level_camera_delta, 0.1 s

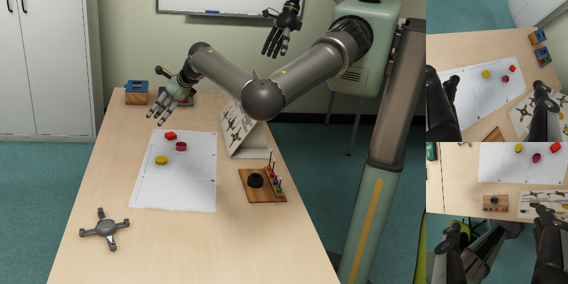R 256 406 1512, -26 90 -34, -18 30 94, 126, tips 0 -75 145, 23 74 147, 0 74 147, -23 74 147. L -123 552 1351, -42 71 57, 38 -43 82, 126, tips 0 76 145, 23 -101 130, 0 -74 147, -23 -101 130. Base. Camera 1610, 3 46 89, 100 -6 0

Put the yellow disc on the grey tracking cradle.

R500500500500500500500 L501550534495499496500t500500500i500498498r500498498 B500500500
